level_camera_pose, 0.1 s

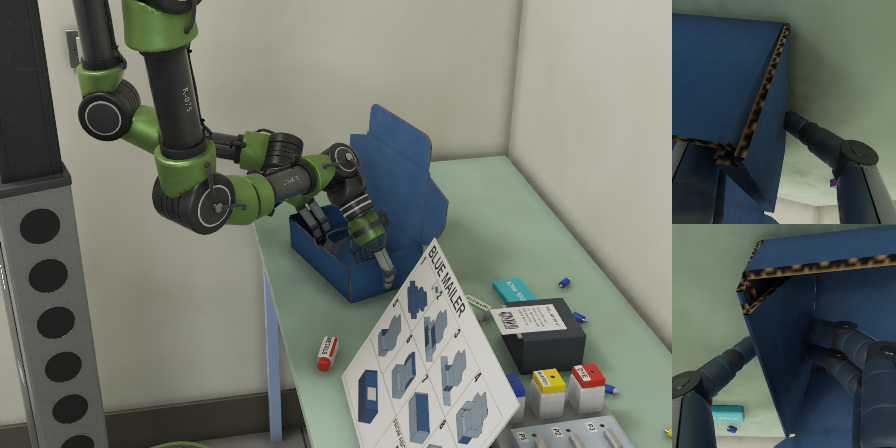R 83 1003 1609, 23 96 14, -49 -1 87, 38, tips 0 -29 145, 12 28 146, -12 25 146. L -38 1021 1816, 43 90 8, -43 13 89, 3, tips 0 6 143, 12 -14 146, -12 -14 146. Base. Camera 1043, 0 48 87, 100 0 0
R521751652523596514451499587038t500500500i500500500m500500500 L491755704543590508457513589003t500500500i500500500m500500500 B500500500

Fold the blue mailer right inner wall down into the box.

R521751652525596516450498587034t500501500i500497500m500496500 L490757704542590508457513589000t500481490i500520491m500520491
